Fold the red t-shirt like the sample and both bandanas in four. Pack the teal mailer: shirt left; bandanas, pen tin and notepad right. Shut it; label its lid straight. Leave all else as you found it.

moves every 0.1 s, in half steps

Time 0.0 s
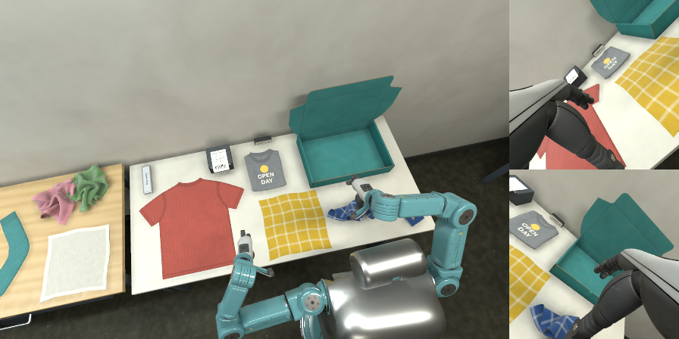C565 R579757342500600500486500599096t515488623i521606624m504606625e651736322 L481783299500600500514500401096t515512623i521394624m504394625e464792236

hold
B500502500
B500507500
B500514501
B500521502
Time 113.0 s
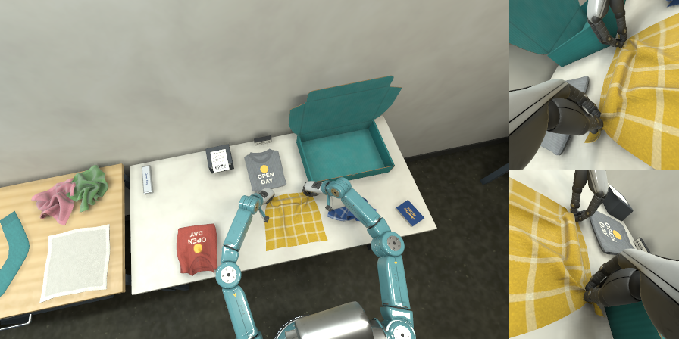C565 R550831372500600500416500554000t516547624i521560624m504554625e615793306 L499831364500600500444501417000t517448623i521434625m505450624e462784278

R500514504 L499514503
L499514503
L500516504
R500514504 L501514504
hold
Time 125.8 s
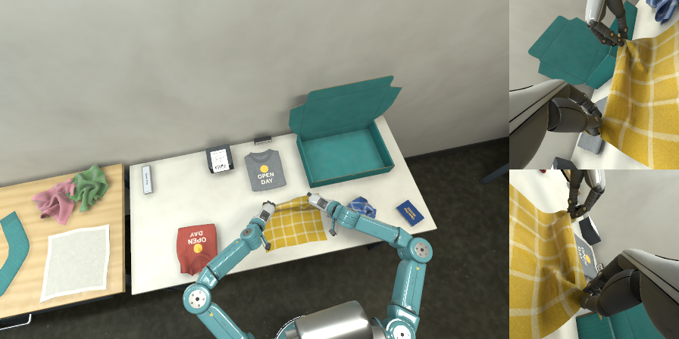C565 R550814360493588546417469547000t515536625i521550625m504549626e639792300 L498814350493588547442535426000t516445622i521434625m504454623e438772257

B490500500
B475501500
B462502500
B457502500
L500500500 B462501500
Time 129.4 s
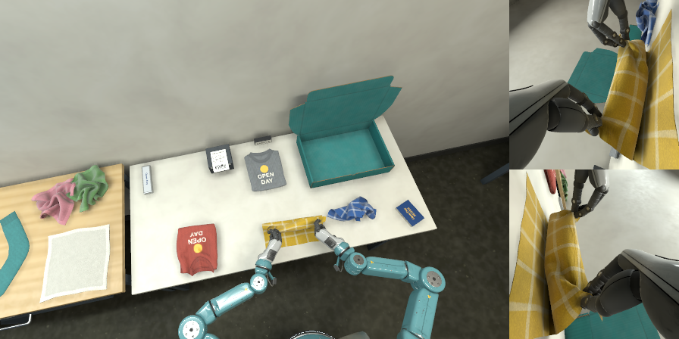C565 R554812333489560579420448528000t515536625i521550625m504549626e650805274 L503812323488560579439558446000t516445622i521434625m504454623e432790232

R495432530490500497500 L497432529490500497500
R497432529490500497500e486440512 L497432529491500499500
R496430527491500499500e485442510 L494430528491500499500
R496430527491500499500e482446509 L494430528491500499500
R497434529491500499500 L495434530490500497500
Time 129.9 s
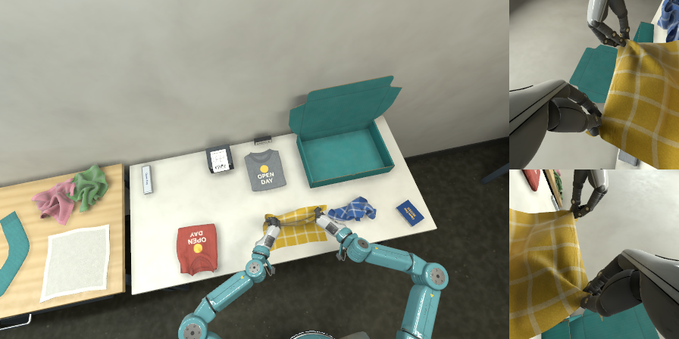C565 R553794341489567573419452533000t515536625i521550625m504549626e646790277 L501794331489567573440554441000t516444622i521434625m504454623e437773233

R496434532491500499500 L496434532490500497500
R495436535491500499500 L496436532491500499500
R495434541493500499500 L494436539491500499500
R495434545493500499500 L492434544491500499500
R493438548491500499500 L493436548493500499500m500502499e549460521
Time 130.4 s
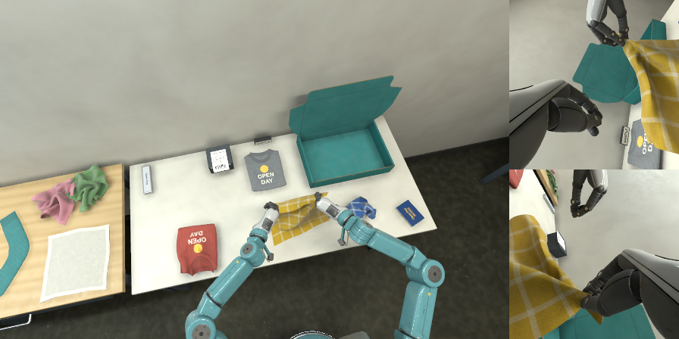C565 R552777351490573568418455536000t515536625i521549625m504548626e636778280 L500777340490573567440550437000t516443621i521436625m504455623e446759236

R493446552493500499500 L493444552493500499500t501491496e549476525
R492464559493500499500 L492466559492500497500
R491488562493500499500 L491490562492500497500t501495496m500501500
R493514552493500499500 L493516552491500499500
R496534532494502500500 L496534532492500501500
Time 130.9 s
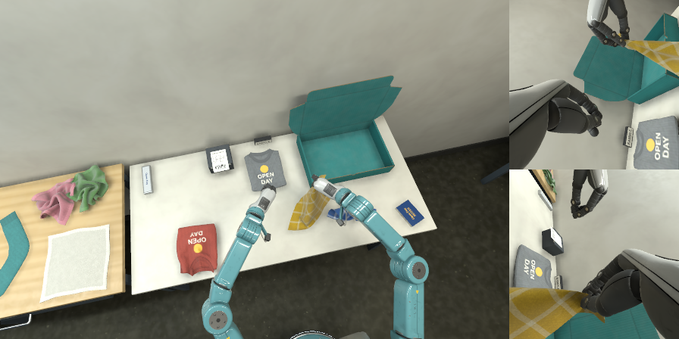C565 R549771365491579561417460539000t515536625i521549625m505548626e621773282 L498771355491579561441545433000t516444621i521436625m504455623e459760246

R501546497494502500500 L500544496494500500500t500501500i500505499m500498501
R505552465493500499500 L503552464495500498500t499509502i500499500m500495502e464494474
R509550449e562516492 L507550448
R509546442496500500500e557518492 L509544442496500500500i500499500m500496502
R508542441e552518490 L508540441
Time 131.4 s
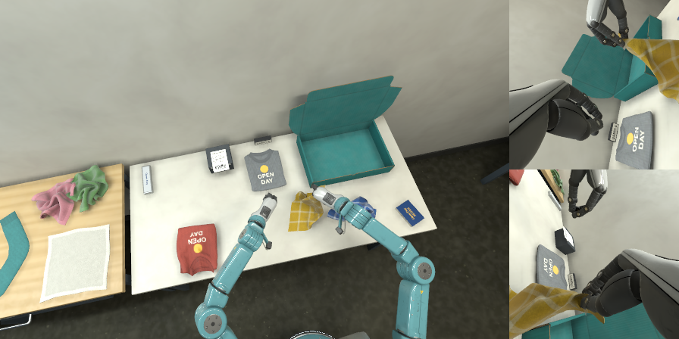C565 R551783357492581558417462541000t515536625i521549625m505548626e630778281 L499783346492581558441543431000t517450621i521435625m504453624e452759241

R508540441496500500500 L508540439496500500500
R509536438 L509538438
R509538438496500500500 L509538438496500500500
R510538440 L510538440t498507503i500500501m500497502
R509536438 L509536438i500503501
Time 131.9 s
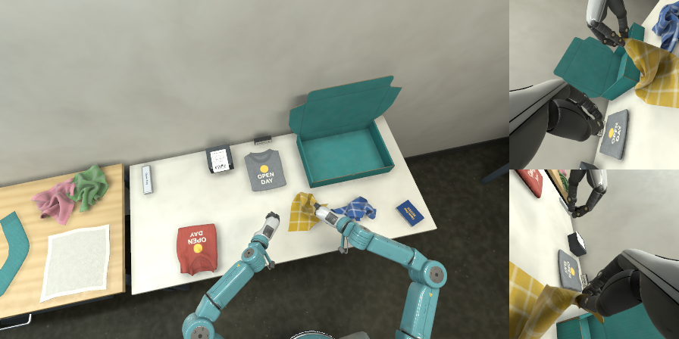C565 R553794340492583556417463543000t515536625i521549625m505548626e642783278 L502794330492583556441541430000t517451622i521435625m504453624e443760233

R509536438 L509536438i500504500m500497501
R508536441e529510486 L508536441t498504501i500506499
R508534441e527508487 L508536441i500506499
R507530443e523510488 L507532443i500505500
R505526455 L507526454
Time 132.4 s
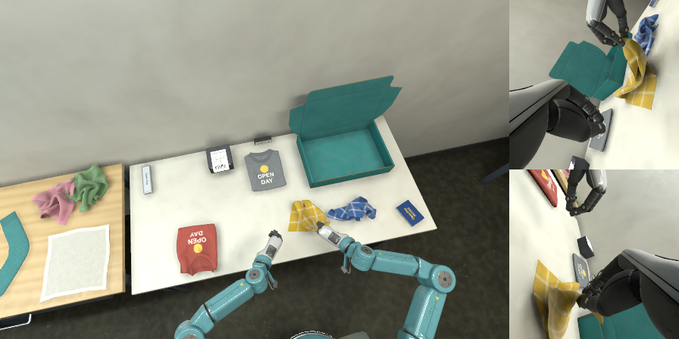C565 R555803324492583556417463543000t515536625i521549625m505548626e650787275 L504803314492583556441541430000t516456624i521442625m504450625e435765227

R504518468 L504518468i500504500
R502510484 L504510483i500505500
Li500505500
R500500500 L500500500i500502500
Lt499496499i499502499m500501500
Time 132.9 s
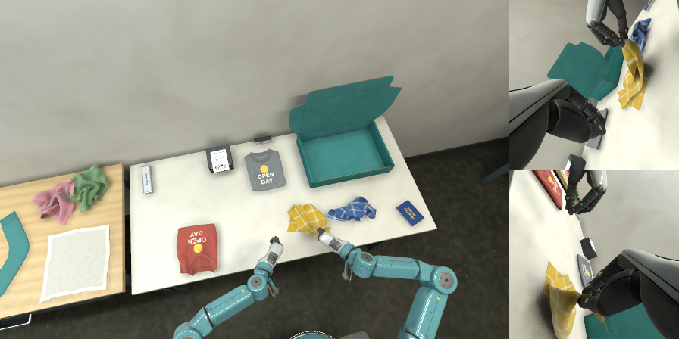C565 R556805320492583555417463543000t515536625i521549625m505548626e651788274 L505805309492583555441541430000t515458624i521447626m504450625e434767226

hold
hold
Li500502499
Lm500501499
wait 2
R498488505503500501500 L496498501500502494500t500499499i500500499m500498500
R496472510506500500500 L493498503497504488500t499511501i500490501m500491501e493500488
R493456516511500500500 L489498504496508484500t499524501i500481501m500473503e486506482
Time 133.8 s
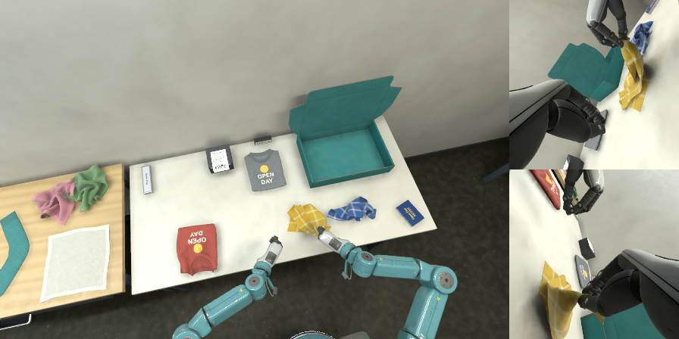C565 R556803321492582557417462542000t515536625i521549625m505548626e651787274 L504805310496584554442543430000t515458624i521444625m504448625e433767224

R491446521513500501500 L489496504496512480500t500525501i500478500m500472501e483512479
R490438523514500503500 L486500508494512474500t501521499i500483499m500480499
R491432525516500502500 L486498508494512474500t501511499
R490430523516500502500 L488498507492514475500i500496500
R490432523516500502500 L487498510494514474500e496498489
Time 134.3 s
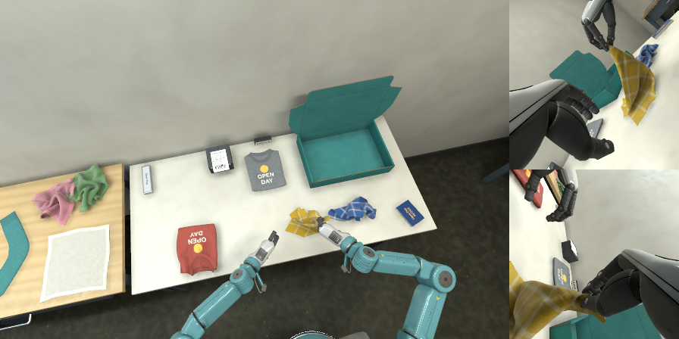C565 R553786327490574567418456537000t515536625i521549625m505548626e647781276 L502805311520585549444551434049t515485624i521421625m504421625e429769219

R489434522516500502500e486472502 L489496509497512475500e495508493
R491436521514500503500 L489498511495512478500e486538502
R490434519514500503500 L492498512500512483500e485558506
R489432520514500503500 L493500509504510488500
R490428519516500502500 L493498509508510493500
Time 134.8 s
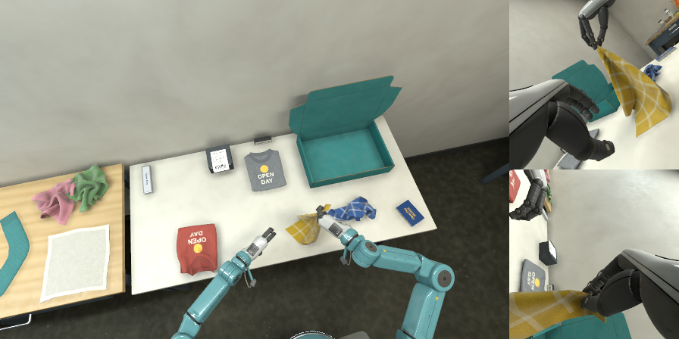C565 R550767333489564576419450530000t515536625i521549625m505548626e642774276 L500804314540580545448560439050t515486624i521421625m504421625e427778220

R490428519516500502500 L493498509508512493500
R490428519516500502500 L494500511508512493500
R490428519514500503500 L494500513508510493500
R492428516514500503500e477470496 L496498512508510493500
R491432515514500503500 L496498512508510493500
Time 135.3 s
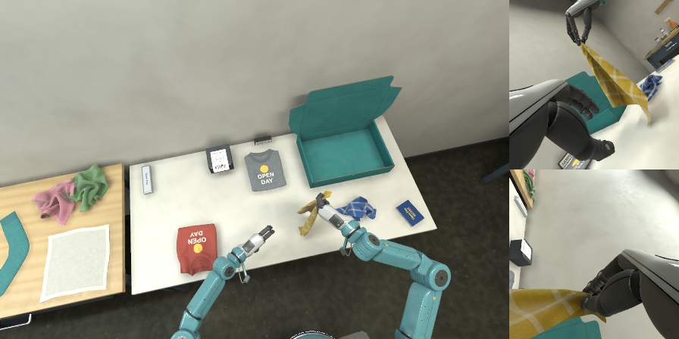C565 R548748339488553584420445523000t515536625i521549625m505548626e636767277 L499803317549574546446567449050t515486624i521421625m504421625e426792222

R492444512512500502500 L496500512507508495500
R495458509510500503500 L497500510505504496500
R497476503 L500500504503502497500
hold
hold
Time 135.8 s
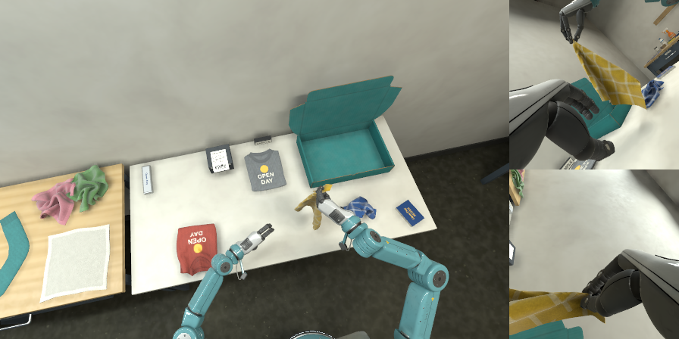C565 R546738341487547587421442519000t515536625i521549625m505548626e632764276 L498803319554570546447571454050t515486624i521421625m504421625e427797224

hold
hold
hold
hold
hold
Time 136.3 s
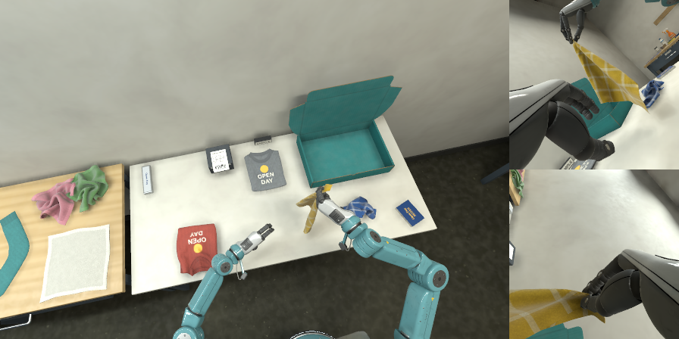C565 R546738341487547587421442519000t515536625i521549625m505548626e632764276 L498803319554570546447571454050t515486624i521421625m504421625e427797224

hold
hold
hold
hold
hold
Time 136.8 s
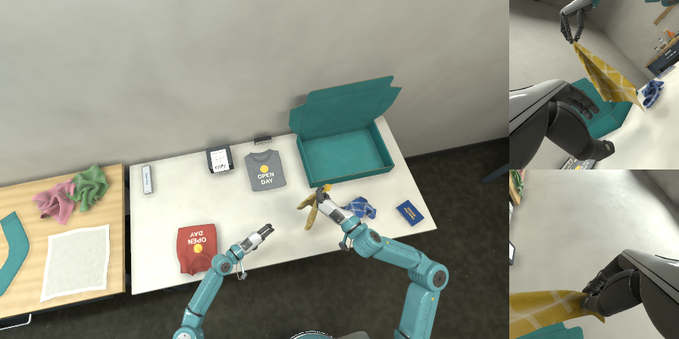C565 R546738341487547587421442519000t515536625i521549625m505548626e632764276 L498803319554570546447571454050t515486624i521421625m504421625e427797224

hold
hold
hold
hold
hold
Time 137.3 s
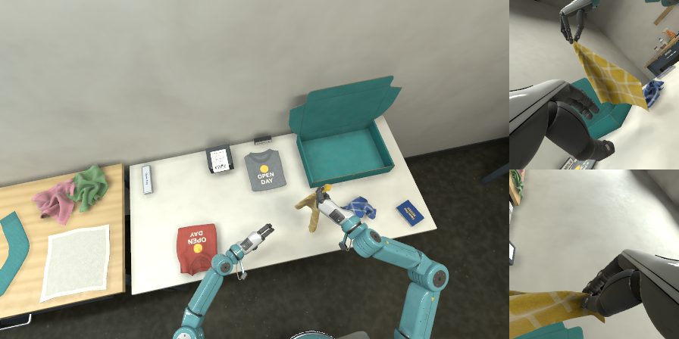C565 R546738341487547587421442519000t515536625i521549625m505548626e632764276 L498803319554570546447571454050t515486624i521421625m504421625e427797224

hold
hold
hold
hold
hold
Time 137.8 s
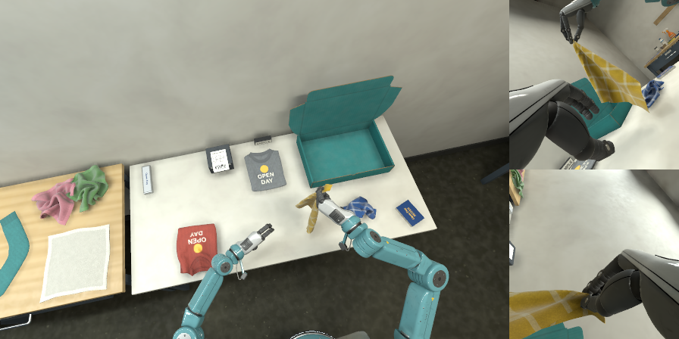C565 R546738341487547587421442519000t515536625i521549625m505548626e632764276 L498803319554570546447571454050t515486624i521421625m504421625e427797224

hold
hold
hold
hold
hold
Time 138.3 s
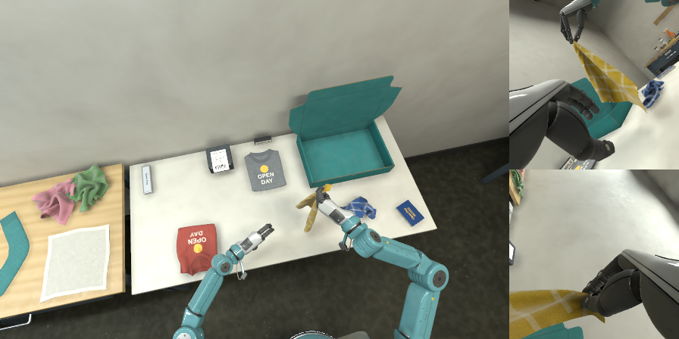C565 R546738341487547587421442519000t515536625i521549625m505548626e632764276 L498803319554570546447571454050t515486624i521421625m504421625e427797224

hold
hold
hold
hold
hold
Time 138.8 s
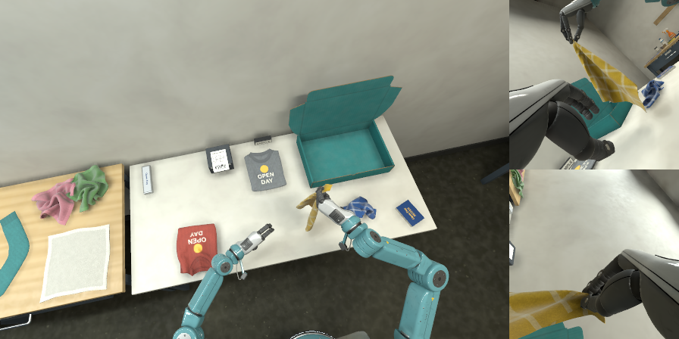C565 R546738341487547587421442519000t515536625i521549625m505548626e632764276 L498803319554570546447571454050t515486624i521421625m504421625e427797224

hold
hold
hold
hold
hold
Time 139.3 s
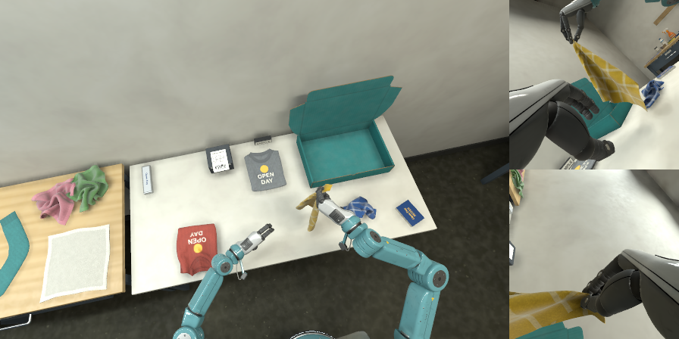C565 R546738341487547587421442519000t515536625i521549625m505548626e632764276 L498803319554570546447571454050t515486624i521421625m504421625e427797224

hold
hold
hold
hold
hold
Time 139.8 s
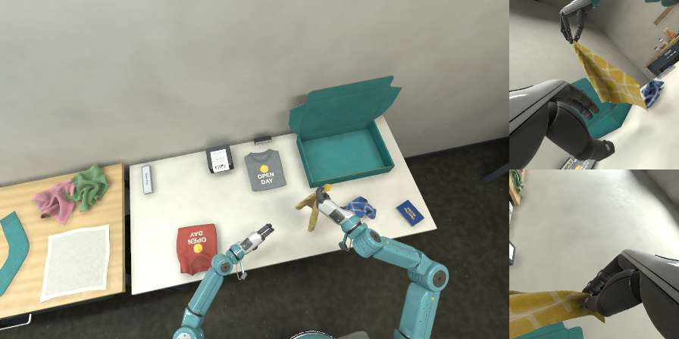C565 R546738341487547587421442519000t515536625i521549625m505548626e632764276 L498803319554570546447571454050t515486624i521421625m504421625e427797224

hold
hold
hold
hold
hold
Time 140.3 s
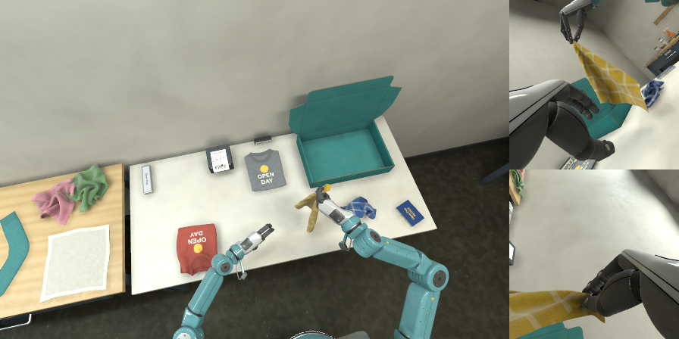C565 R546738341487547587421442519000t515536625i521549625m505548626e632764276 L498803319554570546447571454050t515486624i521421625m504421625e427797224

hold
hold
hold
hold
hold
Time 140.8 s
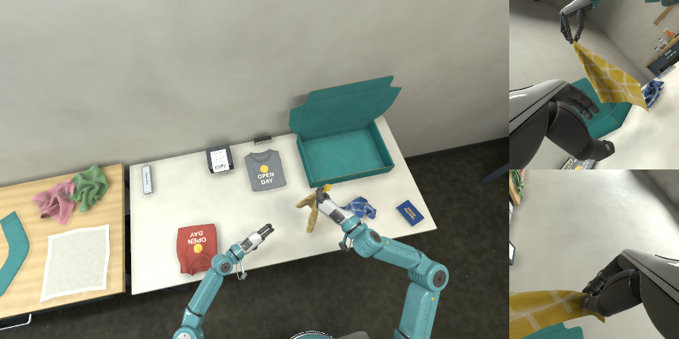C565 R546738341487547587421442519000t515536625i521549625m505548626e632764276 L498803319554570546447571454050t515486624i521421625m504421625e427797224

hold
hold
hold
R502500499500496500500 L500498500497500497500t500495500i500505500m500505500
R505500496500494500500 L499498503493498492500t500494500i500503500m500502500
R507500495500490500500 L499496503488494487500t500497500i500502500m500502500
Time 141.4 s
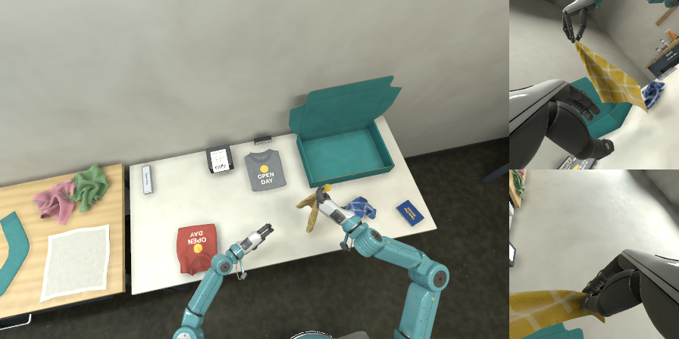C565 R547738340485547587420442518000t515536625i521549625m505548626e633765276 L498802319555570545449571452044t515483624i521424625m504424625e427797224

R508500493500486500500 L500496504487494484500t500498500i500502500m500501500
R509500490500484500500 L501496504486494482500t500492499i500506499m500504499
R509500490500482500500 L501498504484492481500t500498500i500502500m500501500
R509502490500482500500 L501496504484492481500t500493499i500505499m500503499
R511500489500482500500 L502496506484492481500t500504500i500498500m500500501
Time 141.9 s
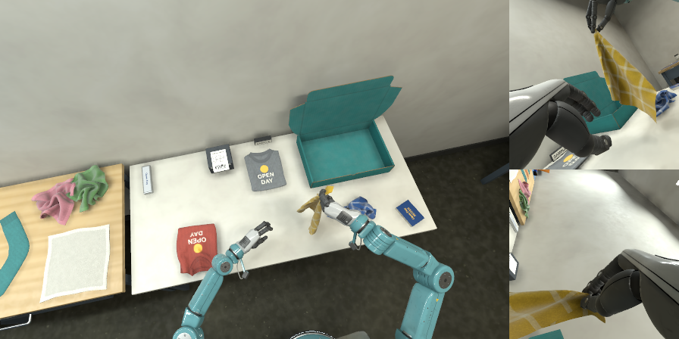C565 R548738338473547584419442506000t515536625i521549625m505548626e639767276 L499801320564566539464571439036t515477624i521427625m504426625e427797224

R511500489500482500500 L504496505484492481500
R509502490500484500500e517506495 L504496505484492481500
R509502490500484500500e515504494 L504496505484492481500e503500501
R508500488500482500500 L504498505484492483500
R511502489500482500500 L506498504484492483500
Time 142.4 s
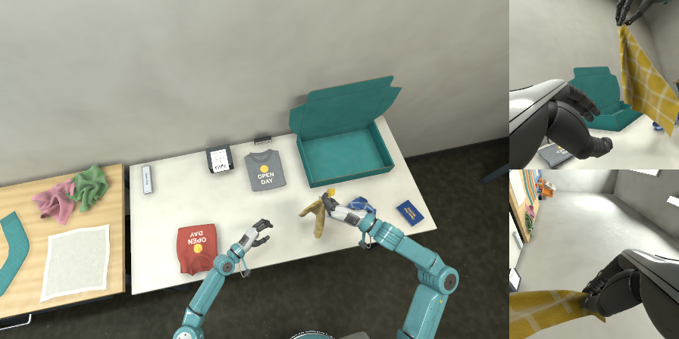C565 R550738334460547579419442492000t515536625i521549625m505548626e643769274 L500800321572560535481565427040t515481624i521426625m504426626e427796224

R511504489499482498500 L507498506484492481500
R508502488500482500500 L507496506484492481500
R508500488500484500500 L506496504484492481500
R511502489498484501500 L508498503484492481500
R510500487498482501500 L509498505484492481500
